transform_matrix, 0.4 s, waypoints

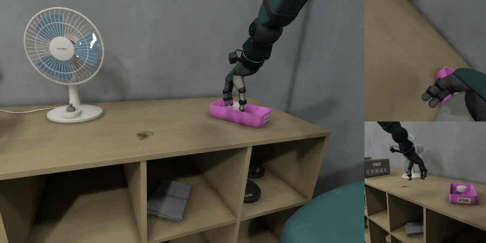R 615 -71 807, -9 -5 -99, 99 -6 -8, 69, tips 15 5 125, 21 90 126, 4 89 125. Camera 14 336 993, 88 -34 -34, -35 -94 4
matrix: 0.055 0.995 -0.085 0.615 0.997 -0.060 -0.054 -0.071 -0.059 -0.082 -0.995 0.807; gripper: 0.069; thumb: 0.015 0.005 0.125; index: 0.021 0.090 0.126; middle: 0.004 0.089 0.125

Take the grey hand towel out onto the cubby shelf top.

matrix: 0.053 0.995 -0.085 0.537 0.998 -0.049 0.044 0.023 0.040 -0.087 -0.995 0.784; gripper: 0.066; thumb: 0.015 0.006 0.125; index: 0.021 0.088 0.126; middle: 0.004 0.088 0.125
